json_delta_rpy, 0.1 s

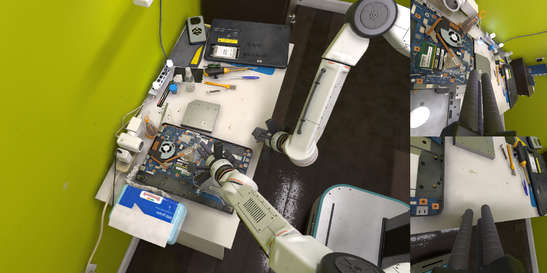R 624 -108 792, 56 -43 -71, 57 -43 71, 20. L 785 52 884, 66 -57 -49, 16 -54 83, 10. Camera 594 423 1805, 19 -40 -90, -94 -34 -5

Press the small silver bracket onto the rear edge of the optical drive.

{"right": {"position": {"x": -1.1, "y": 1.1, "z": -1.3}}}
